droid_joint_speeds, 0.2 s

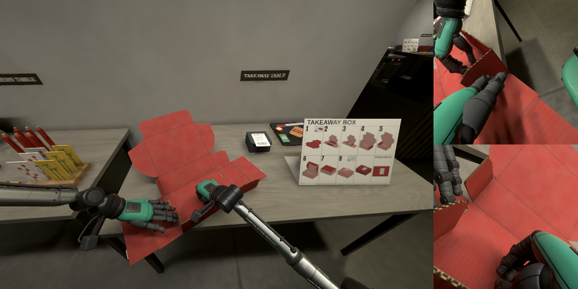R joints 15 16 -40 102 10 -55 14, 461 14 799, 13 8 -99, 85 51 16, 4, tips 15 38 124, 21 57 125, 4 57 125, -13 58 121, -27 60 110. L joints -64 127 23 112 135 -16 -69, 363 213 811, -3 9 -100, -24 97 9, 28, tips 56 -104 75, 27 -143 97, 5 -150 107, -18 -145 98, -40 -123 85. Torso joints 301. Base. Head -5 35. Camera 116 -8 1368, 78 -7 -63, -9 -100 1

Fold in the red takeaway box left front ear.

[0.00, 0.00, 0.00, 0.00, 0.01, 0.00, 0.00, 0.76, 0.000, 0.000, 0.000, 0.000, 0.000, 0.000, 0.000, 0.000, 0.000, 0.000, 0.000, 0.000, 0.000, 0.000, 0.000, -0.19, 0.20, 0.25, -0.19, 0.12, -0.14, -0.13, 0.71, 0.000, 0.000, 0.000, 0.000, 0.000, 0.000, 0.002, -0.003, -0.005, 0.000, 0.000, 0.000, 0.000, 0.000, 0.000, 0.000, 0.000, 0.000, 0.00, 0.00, 0.00]
